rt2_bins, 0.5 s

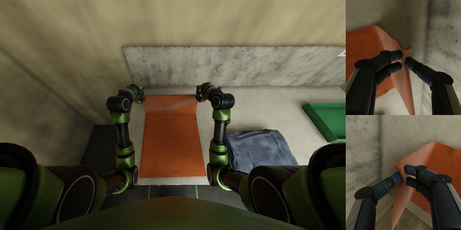R 603 -158 224, 52 19 -83, -78 -28 -56, 0, tips 0 -8 143, 12 9 145, -12 9 145. L 593 189 223, 54 -14 -83, 80 -20 56, 1, tips 0 10 143, 12 -8 144, -12 -9 144. Base. Head 0 57. Camera 104 0 772, 54 0 -84, 0 -100 0

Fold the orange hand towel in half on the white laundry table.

0 154 128 128 128 128 128 255 128 128 128 128 128 128 128 128 128 154 128 128 128 128 128 254 128 128 128 128 128 128 128 128 128 102 128 128 128 128
